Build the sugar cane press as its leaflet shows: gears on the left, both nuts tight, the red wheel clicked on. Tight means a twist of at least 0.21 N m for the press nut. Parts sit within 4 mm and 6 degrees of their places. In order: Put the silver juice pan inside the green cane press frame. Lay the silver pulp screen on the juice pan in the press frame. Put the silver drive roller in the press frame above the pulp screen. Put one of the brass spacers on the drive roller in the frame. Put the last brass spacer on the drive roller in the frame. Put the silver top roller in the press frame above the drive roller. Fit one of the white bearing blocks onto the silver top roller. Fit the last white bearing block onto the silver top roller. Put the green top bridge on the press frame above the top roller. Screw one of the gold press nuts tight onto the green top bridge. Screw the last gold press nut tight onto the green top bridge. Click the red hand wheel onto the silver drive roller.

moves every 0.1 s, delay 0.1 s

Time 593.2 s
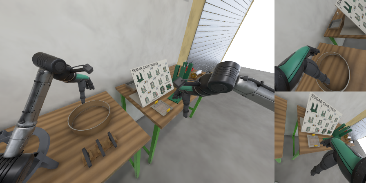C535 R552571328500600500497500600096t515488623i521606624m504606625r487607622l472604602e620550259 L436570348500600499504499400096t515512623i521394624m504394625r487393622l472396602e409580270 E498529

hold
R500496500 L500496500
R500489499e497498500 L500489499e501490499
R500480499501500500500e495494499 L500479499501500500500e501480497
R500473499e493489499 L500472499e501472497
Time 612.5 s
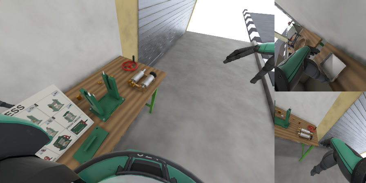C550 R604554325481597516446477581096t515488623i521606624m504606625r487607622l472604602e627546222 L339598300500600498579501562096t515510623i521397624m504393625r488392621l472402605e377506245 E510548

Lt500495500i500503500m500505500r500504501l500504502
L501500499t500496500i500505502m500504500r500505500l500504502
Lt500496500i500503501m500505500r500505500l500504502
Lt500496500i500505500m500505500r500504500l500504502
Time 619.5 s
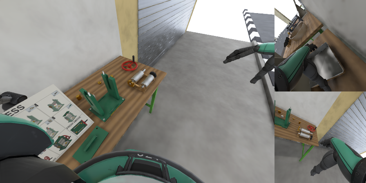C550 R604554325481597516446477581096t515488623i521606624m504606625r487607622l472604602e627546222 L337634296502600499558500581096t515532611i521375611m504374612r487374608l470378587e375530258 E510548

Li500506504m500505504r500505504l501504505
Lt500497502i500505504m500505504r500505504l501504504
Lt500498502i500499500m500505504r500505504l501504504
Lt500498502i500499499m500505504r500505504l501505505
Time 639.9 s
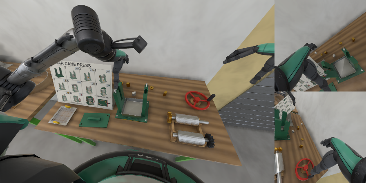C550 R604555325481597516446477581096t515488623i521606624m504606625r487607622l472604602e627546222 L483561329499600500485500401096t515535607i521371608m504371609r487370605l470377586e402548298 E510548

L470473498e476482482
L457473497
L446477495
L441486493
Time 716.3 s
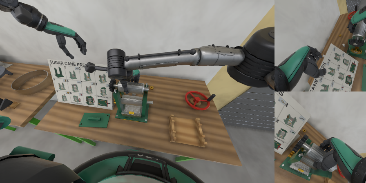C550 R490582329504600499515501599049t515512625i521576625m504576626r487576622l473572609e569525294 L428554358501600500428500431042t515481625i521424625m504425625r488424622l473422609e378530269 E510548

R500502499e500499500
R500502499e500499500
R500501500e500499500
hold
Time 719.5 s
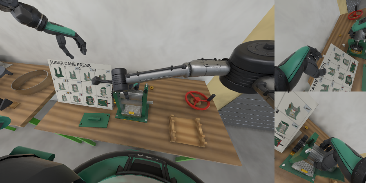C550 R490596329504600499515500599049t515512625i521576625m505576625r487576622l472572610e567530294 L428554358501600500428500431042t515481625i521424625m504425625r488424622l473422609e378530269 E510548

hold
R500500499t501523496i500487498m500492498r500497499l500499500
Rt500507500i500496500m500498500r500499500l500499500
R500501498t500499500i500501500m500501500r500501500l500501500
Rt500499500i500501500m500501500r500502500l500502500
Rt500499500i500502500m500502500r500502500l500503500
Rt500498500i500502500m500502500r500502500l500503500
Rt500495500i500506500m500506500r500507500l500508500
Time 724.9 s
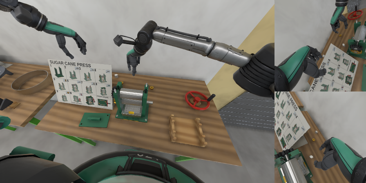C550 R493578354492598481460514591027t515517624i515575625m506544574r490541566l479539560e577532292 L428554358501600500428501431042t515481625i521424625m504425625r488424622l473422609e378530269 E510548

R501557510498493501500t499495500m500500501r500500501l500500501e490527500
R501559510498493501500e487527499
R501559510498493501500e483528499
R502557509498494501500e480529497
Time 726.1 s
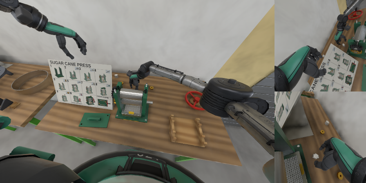C550 R494621362492596474445518582028t514517624i515576625m506544575r490540566l479539560e564554291 L428554358501600500428501431042t515481625i521424625m504425625r488424622l473422609e378530269 E510548

R502519499500506500500
R501525499500506500500
R501524500
R500520499
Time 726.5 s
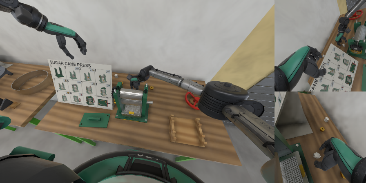C550 R494629362491596474451518585028t514517624i515576625m506544575r490540566l479539560e563556290 L428554358501600500428500431042t515481625i521424625m504425625r488424622l473422609e378530269 E510548

R500514499
R500507500
R500502500
hold
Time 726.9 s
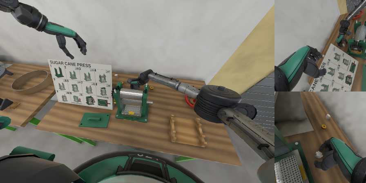C550 R495634362491596475451518585028t514517624i515576625m506544575r490540566l479539560e561560289 L428554358501600500428500431042t515481625i521424625m504425625r488424622l473422609e378530269 E510548

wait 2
Rt501505500i500495500
hold
Ri500495500
Rt500504500i500495500
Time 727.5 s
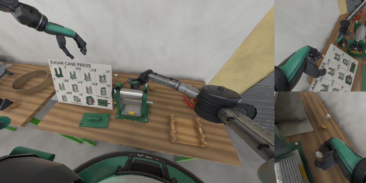C550 R494634362491596475451518585023t515520624i515573626m506544574r490540566l479539560e561560289 L428554358501600500428500431042t515481625i521424625m504425625r488424622l473422609e378530269 E510548

Ri500495500
Rt500503501i500495500
Rt500503500i500494500
Rt500504500i500495500
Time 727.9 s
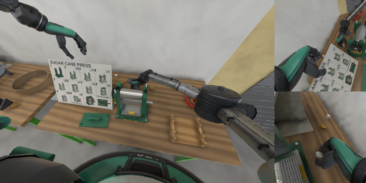C550 R494634362491596475451518585017t515524624i515567626m506544574r490540566l479539560e561560289 L428554358501600500428501431042t515481625i521424625m504425625r488424622l473422609e378530269 E510548

Rt500505500i500494500
Ri501494500
Rt500504500i501494500
Rt500501500i500498500
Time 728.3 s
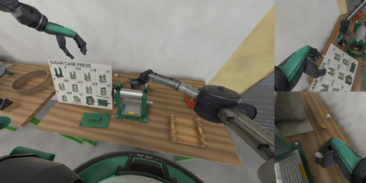C550 R494634362491596475451518585010t515528625i516561626m506544575r490540566l479539560e561560289 L428554358501600500428500431042t515481625i521424625m504425625r488424622l473422609e378530269 E510548

Rt500506498i500494498m500500499r500500499l500500499
Rt500511497i501490496m500500497r500500497l501500497
Rt501514496i502487495
Rm500500497r500500497
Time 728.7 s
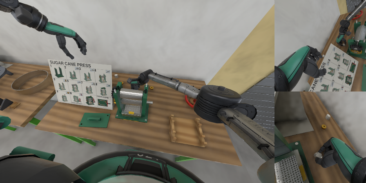C550 R494634362491596475451518585008t515529624i516559626m506544574r490540565l479539559e561560289 L428554358501600500428500431042t515481625i521424625m504425625r488424622l473422609e378530269 E510548

Rt501514497i502487496m500500497r500500497l501500497
Rm500500497
R500497500m500500497r500500497
R500493500m500500497r500500497l500500498
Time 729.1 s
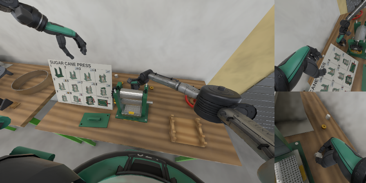C550 R494634362491596475451518585007t515530624i516559626m506544570r490540561l480539555e561560289 L428554358501600500428501431042t515481625i521424625m504425625r488424622l473422609e378530269 E510548

R500484500
R500474500t502513496m500500497r500501497l500500498
R499462498500498500500e514481506
R497451496500496500500e516476506
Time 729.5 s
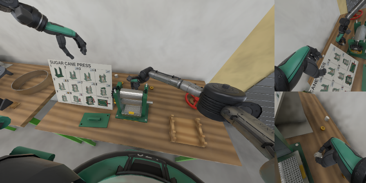C550 R494628362491596475451517585007t515530624i516559626m507544567r491540559l479539553e564557290 L428554358501600500428500431042t515481625i521424625m504425625r488424622l473422609e378530269 E510548

R495443494500494500500t501512496m500500497r499501499l500501499e515473506
R495439493499494500500e511473505
R495439493499493500500e508473504
R494438493499493501500i502486495m500501499r500501499l500501499e505473504
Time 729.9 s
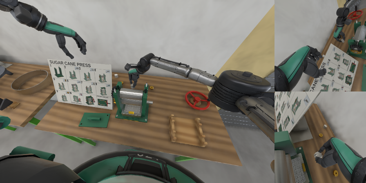C550 R493607359492596475445517582007t515530624i516559626m507544564r490541557l479540552e570547292 L428553358501600500428501431042t515481625i521424625m504425625r488424622l473422609e378530269 E510548

R494439492499493500500
R495439493499494500500
R494444493499493500500
R494454492499492500500
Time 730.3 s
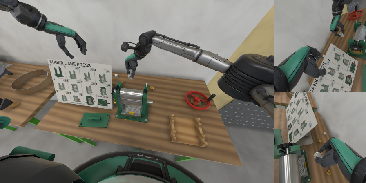C550 R491582356495596474438517576007t515530624i516559626m507545563r490542556l478541551e571536293 L428553358501600500428500431042t515481625i521424625m504425625r488424622l473422609e378530269 E510548

R492467489500490500500
R490481486500488500500
R487492482500485500500
R485498478499482500500e491499502
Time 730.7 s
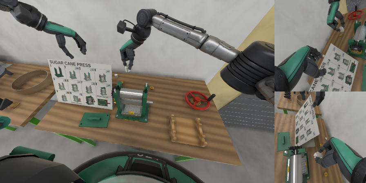C550 R488567352498596474428517567007t515530624i516559626m507545563r490542556l478541551e569531294 L428553358501600500428501431042t515481625i521424625m504425625r488424622l473422609e378530269 E510548

R481500472499477500500
R476500465499471500500
R476504464500470500500
R480510470500475500500
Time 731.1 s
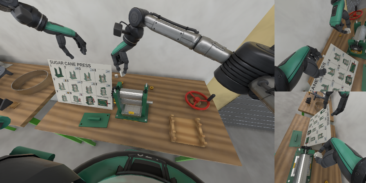C550 R481567341507596474411517542007t515530624i516559626m507545563r490542556l478541551e565532295 L428554358501600500428500431042t515481625i521424625m504425625r488424622l473422609e378530269 E510548

R487518481500483500500
R493526490499491500500
R498523496
R500513498
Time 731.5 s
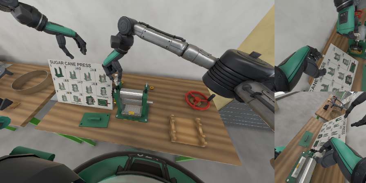C550 R475574333513596477403517516007t515530624i516559626m507545563r490542556l478541551e560536295 L428554358501600500428501431042t515481625i521424625m504425625r488424622l473422609e378530269 E510548

hold
hold
hold
R500500500501500502500
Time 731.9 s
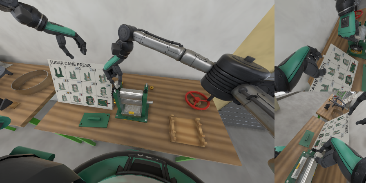C550 R475577332513596476403517516007t515530624i516559626m507545563r490542556l478541551e560538295 L428554358501600500428500431042t515481625i521424625m504425625r488424622l473422609e378530269 E510548

R500500500502500504500
R501501499503500506500e513503499
R501501499503500507500
R501502499502500506500
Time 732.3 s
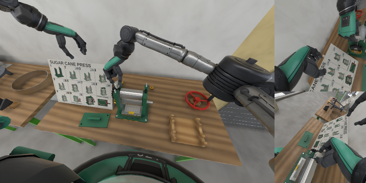C550 R474578332509597479402513517007t515530624i516559626m507545563r490542556l478541551e563539295 L428554358501600500428501431042t515481625i521424625m504425625r488424622l473422609e378530269 E510548

R500503500
R499505500
R499506500
R500507499
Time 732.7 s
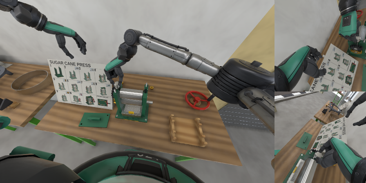C550 R474579332504598481402507517007t515530624i516559626m507545563r490542556l478541551e565541294 L428553358501600500428501431042t515481625i521424625m504425625r488424622l473422609e378530269 E510548

R500506500
R500506500
R500505500
R500506499
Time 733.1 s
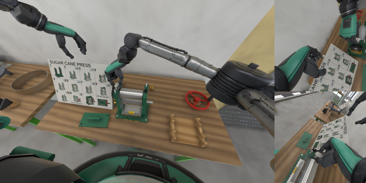C550 R474581332504598480402507517007t515530624i516559626m507545563r490542556l478541551e565542294 L428553358501600500428501431042t515481625i521424625m504425625r488424622l473422609e378530269 E510548

R500506499
R500506499
R501506500
R501506500
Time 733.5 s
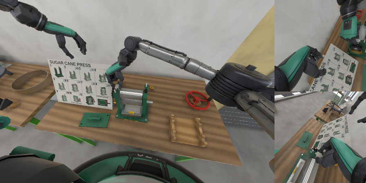C550 R474584332504598480402507517007t515530624i516559626m507545563r490542556l478541551e566544294 L428553358501600500428501431042t515481625i521424625m504425625r488424622l473422609e378530269 E510548

R500500500
R500499500
hold
hold
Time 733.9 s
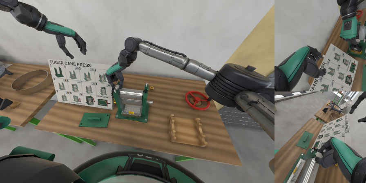C550 R474584332504598480402507517008t515529624i516558625m507545563r490542556l478541551e566544294 L428553358501600500428501431042t515481625i521424625m504425625r488424622l473422609e378530270 E510548

hold
hold
hold
R500501500
